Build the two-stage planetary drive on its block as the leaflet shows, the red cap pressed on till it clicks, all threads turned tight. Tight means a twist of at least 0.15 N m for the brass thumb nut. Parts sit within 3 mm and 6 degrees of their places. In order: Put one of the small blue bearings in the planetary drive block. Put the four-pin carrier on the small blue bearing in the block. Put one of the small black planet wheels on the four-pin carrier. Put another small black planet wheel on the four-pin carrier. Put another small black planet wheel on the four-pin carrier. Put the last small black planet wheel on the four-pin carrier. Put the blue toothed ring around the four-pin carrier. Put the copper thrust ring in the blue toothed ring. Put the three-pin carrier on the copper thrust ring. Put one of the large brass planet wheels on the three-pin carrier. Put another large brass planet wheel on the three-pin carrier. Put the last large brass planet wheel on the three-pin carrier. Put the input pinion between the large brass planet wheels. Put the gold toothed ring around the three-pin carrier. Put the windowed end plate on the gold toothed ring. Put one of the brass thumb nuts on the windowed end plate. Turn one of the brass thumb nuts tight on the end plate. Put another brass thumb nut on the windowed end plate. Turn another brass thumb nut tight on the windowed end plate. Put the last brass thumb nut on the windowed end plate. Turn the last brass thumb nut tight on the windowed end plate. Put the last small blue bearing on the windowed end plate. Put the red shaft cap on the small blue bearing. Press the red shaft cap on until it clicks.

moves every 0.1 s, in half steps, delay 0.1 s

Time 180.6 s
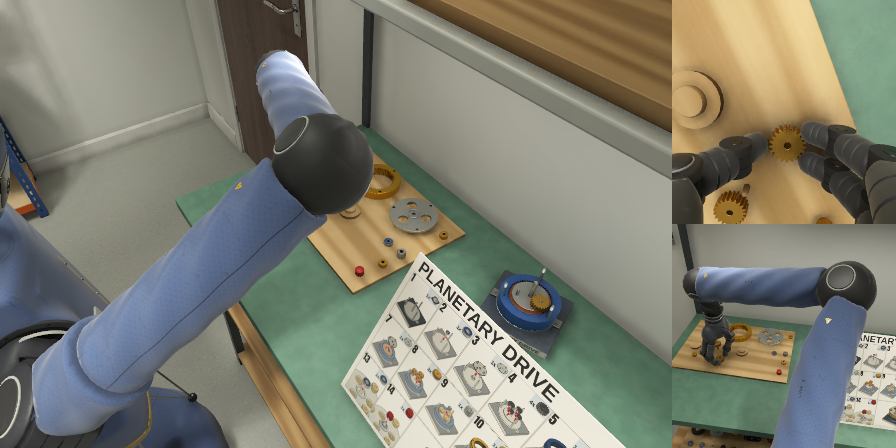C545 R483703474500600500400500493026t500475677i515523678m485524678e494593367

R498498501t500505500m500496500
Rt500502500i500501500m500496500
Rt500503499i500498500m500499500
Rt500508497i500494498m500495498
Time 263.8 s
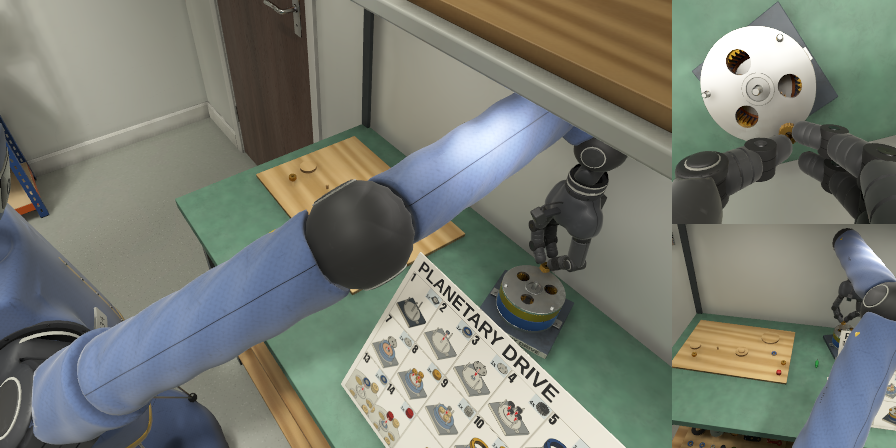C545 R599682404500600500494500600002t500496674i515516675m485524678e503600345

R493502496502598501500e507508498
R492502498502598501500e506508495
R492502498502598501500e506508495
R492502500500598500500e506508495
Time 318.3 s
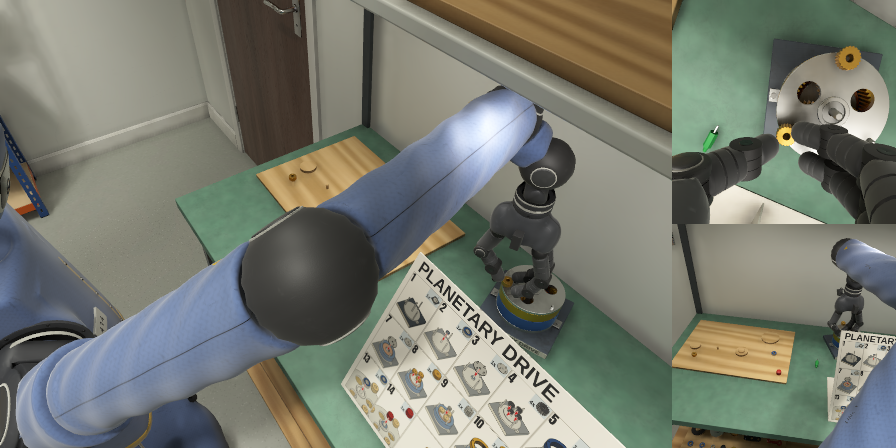C545 R575682395500600500584500445010t500487674i515514675m485525678e492585320

Rt500509497i500492496
Rt500508498
hold
R496498501t500504500
Rt500503499i500491496
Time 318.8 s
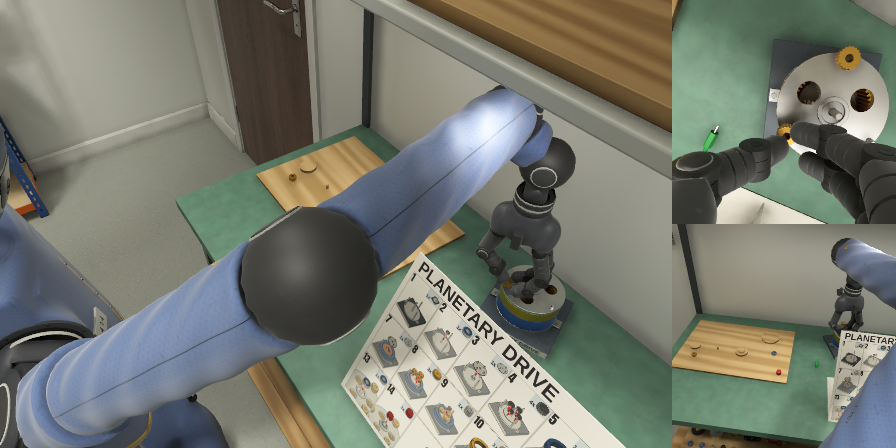C545 R575682395500600500584500445004t500493673i515515675m485525678e492585320

Rt500502500
R498500501500506500500i500490496
R497500503500540500500
R496500505500578500500
R496500507500598500500
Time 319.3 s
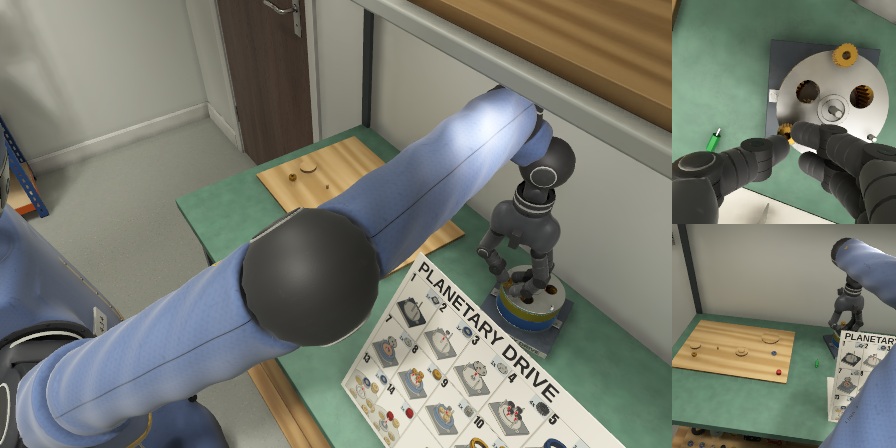C545 R575682395500600500572500430004t500493674i515515675m485525678e493587319

R498500508500602500500
R498500508500602500500e521528498
R500500508500602500500e521526500
R500500508500604500500e523526501
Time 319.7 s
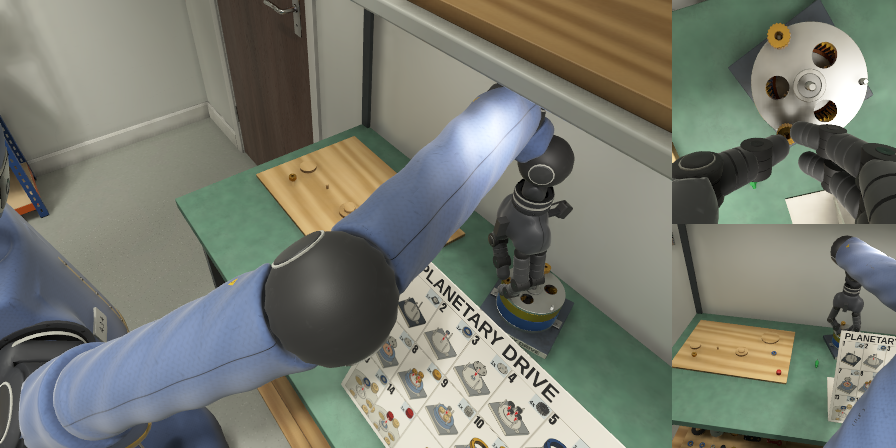C545 R575682396500600500507500400004t500493674i515515675m485525678e497592318

R502500507498604499500e520526502
R503500505498602499500e515518507
R503500505501602498500e508510507
R505502504501602498500e506508508
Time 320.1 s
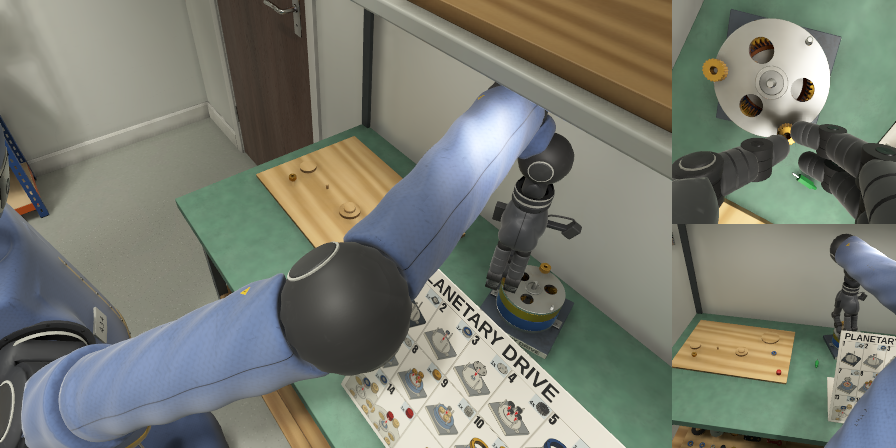C545 R576682398500600500438500422004t500493674i515515675m485525678e499595318

R506500502500602500500e508510509
R506500500500602500500e508508509
R504502499500604500500e506506506
R505500497500604500500e505508504
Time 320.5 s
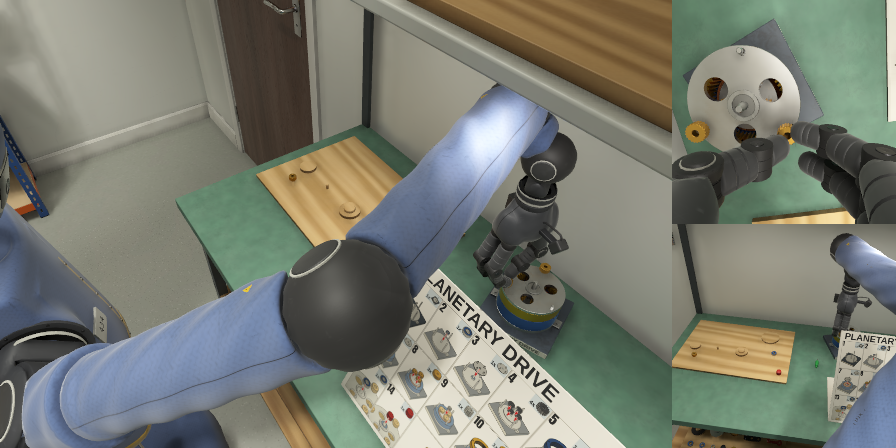C545 R577682398500600500401500484004t500493674i515515675m485525678e500595319

R503500497500602500500e505508504
R504500495500602500500e506508502
R502502494500602500500e504506499
R502502494500602500500e504506499
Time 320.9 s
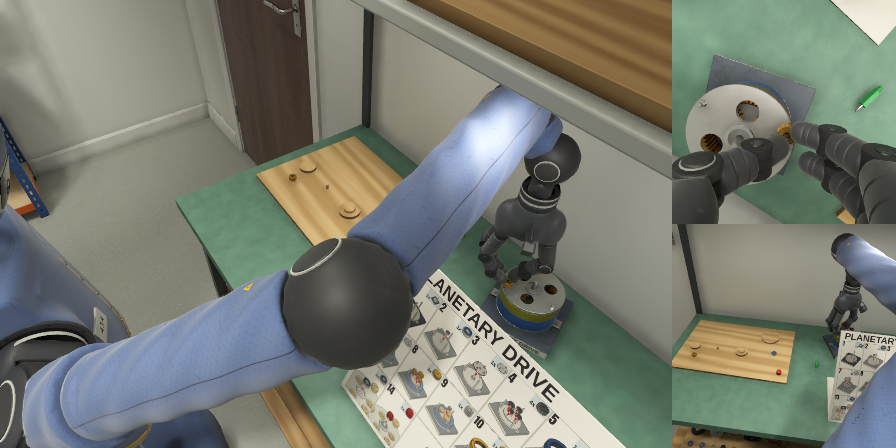C545 R578682397500600500416500554004t500493674i515515675m485525678e500595319

R500500494500600500500e504506499
R498500493500600500500e505508497
R498500493500598500500e504508495
R496500493500598500500e504506495
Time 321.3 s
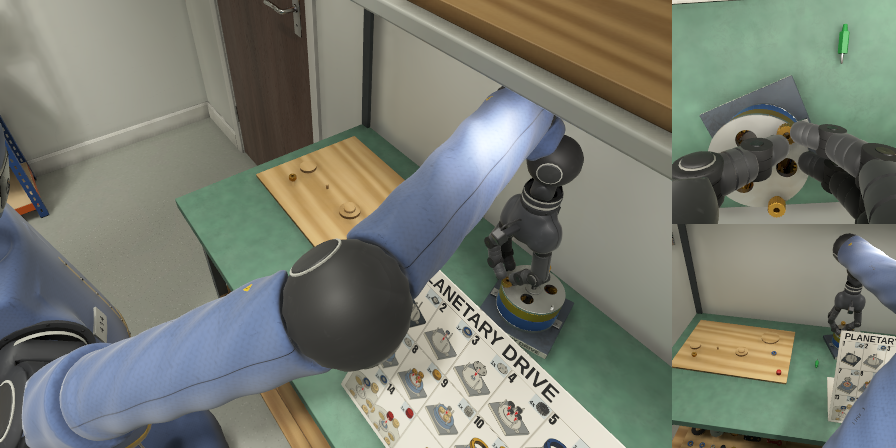C545 R578682396500600500473500596004t500493674i515515675m485525678e500595318

R495502494500598500500e504506495
R494502494500598500500e504506493
R493500496500598500500e504508493
R491500495500600500500e504508493
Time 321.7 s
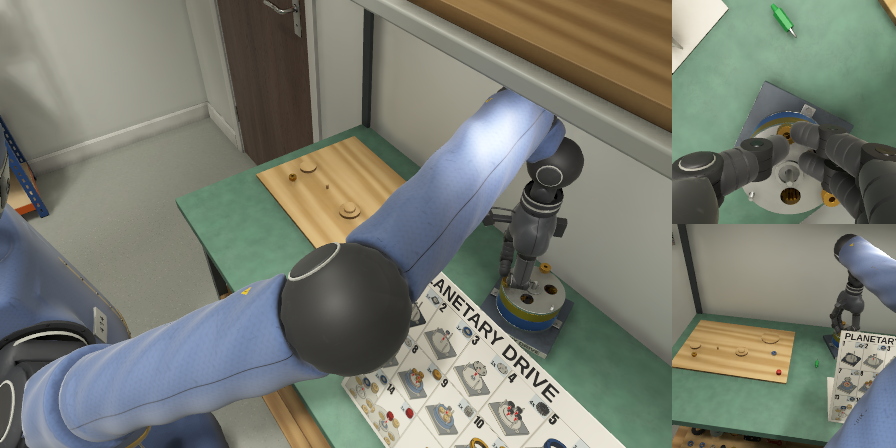C545 R578682395500600500541500591004t500493674i515515675m485525678e499595317

R490500497500600500500e504506495
R490500499500598500500e504506495
R490500499500598500500e504506495
R491500502500598500500e503506497
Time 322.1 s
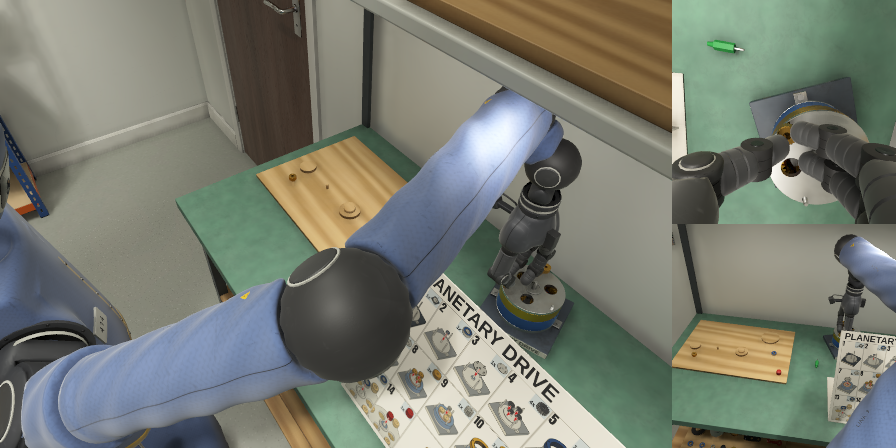C545 R577682394500600500591500542004t500493674i515515675m485525678e499595316

R491500502500598500500e503506497
R491500503500586500500e502506499
R493500502500552500500e504506499
hold
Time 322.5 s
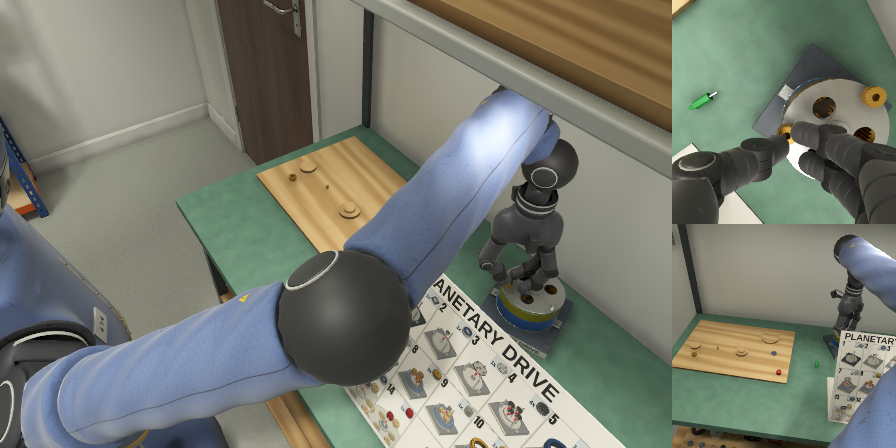C545 R576682394500600500598500480004t500493674i515515675m485525678e499595315

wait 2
Ri500494497
Rt500501500i500498499
Rt500499500i500501500m500501500
Rt500497500i500502500m500503500
Rt500495500i500504500m500504500
R498500499501494498500t500490501i500507501m500506500e499498504
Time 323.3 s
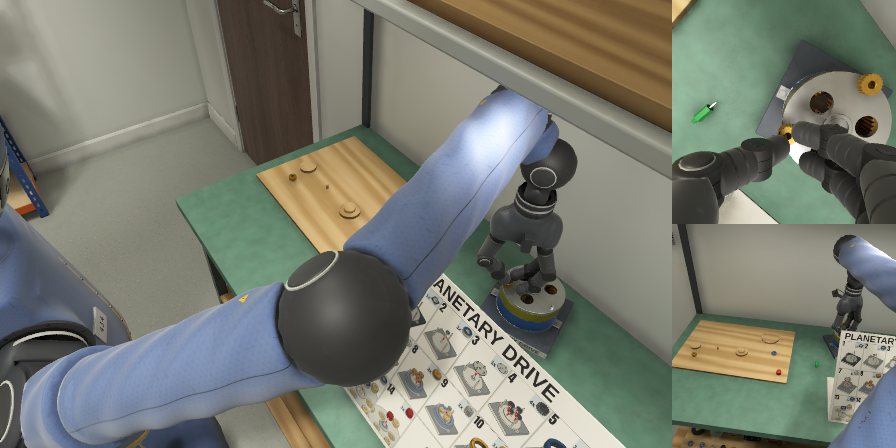C545 R575682394499600500597501477005t500493673i515516675m485526678e499595315

R500498500501460498500t500481503i500506502m500503500e483476516
R501496498500422500500t500479503i500504502m500500501
R502494501500408500500t500485503i500503502m500497501e483476522
R504498499500412500500t500496501m500495500
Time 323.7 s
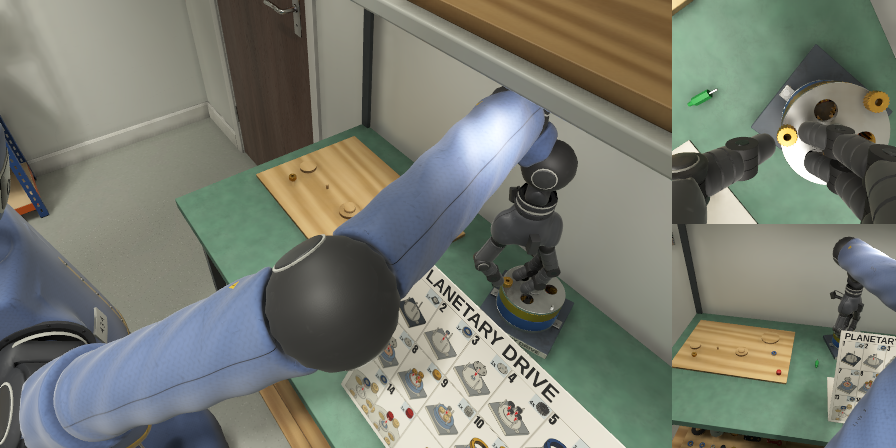C545 R576682394499600500599501513029t500474676i515523677m485529678e495589318

R504496499499414498500t500502501e496492513
R504496501501412498500t500503500
R503496503500406500500
R501496502500404500500e501498517
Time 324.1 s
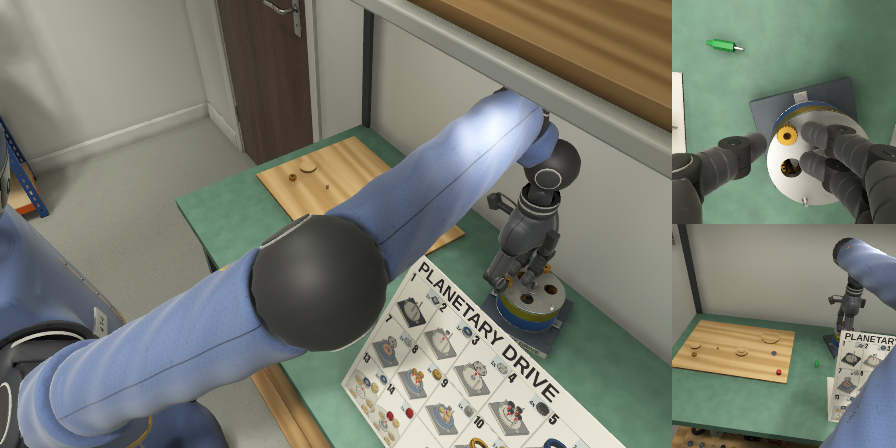C545 R577683394500600500571500570028t500474677i515524678m485525678e493587321

R501496504500404500500e505504510
R503498505500404500500e508508507
R502498507499402498500e507508511
R500496508499402498500e507506511
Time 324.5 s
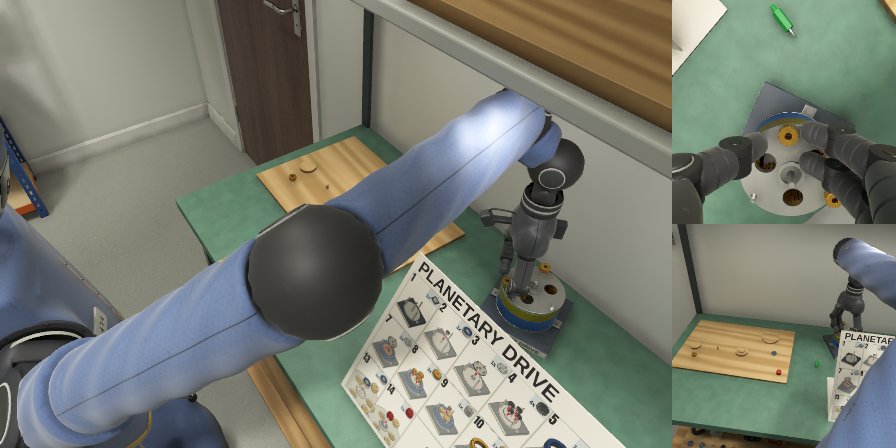C545 R578683395500600500509500600028t500474677i515524678m485525678e493586322

R496496507500402500500e505506510
R496496507500400500500e505504510
R496498505500400500500e506506508
R496496507498400499500e506504508
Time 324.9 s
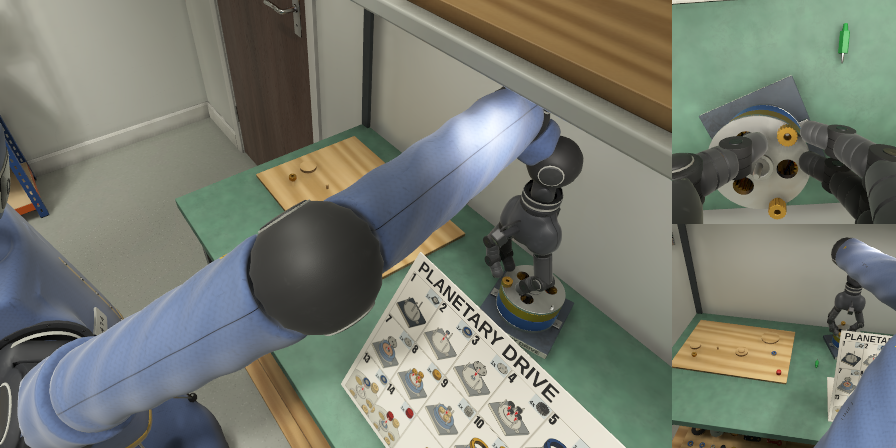C545 R578683396500600500441500580028t500474677i515524678m485525678e493586323

R494496506498398499500e506504508
R492496506500398500500e505504506
R493496504500398500500e503504503
R491496502500400500500e503504503
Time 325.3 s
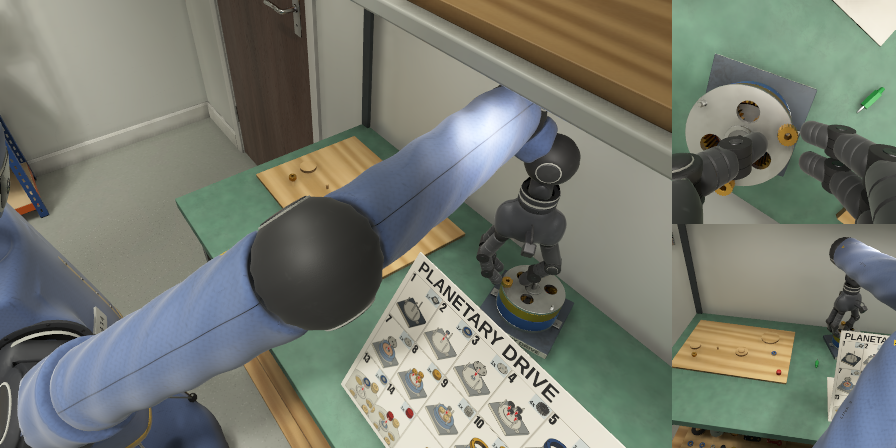C545 R578683398500600500402500520028t500474677i515524678m485525678e493586324

R491496503500400500500e504504501
R491498502500398500500e502504501
R492496500500398500500e502502499
R492496500500400500500e503504497
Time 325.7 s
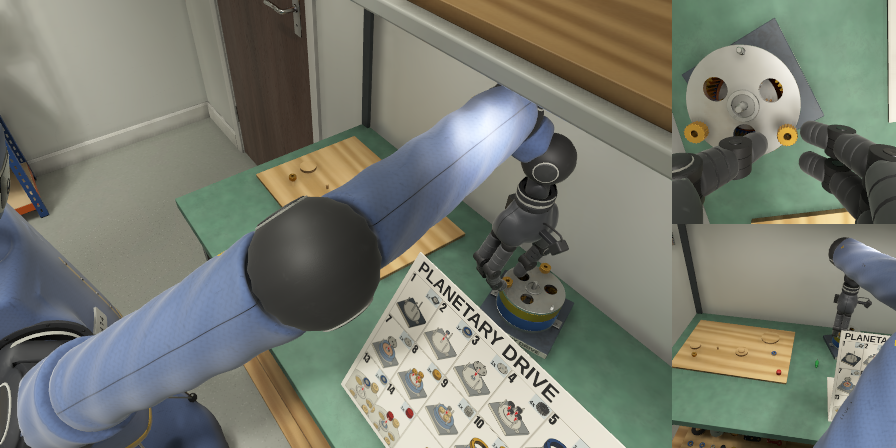C545 R576683398500600500414500448028t500474677i515524678m485525678e492585323

R492496500501400498500e503504497
R490498497498398499500e503506497
R491498495498400499500e503504497
R493498496500402500500e505504497
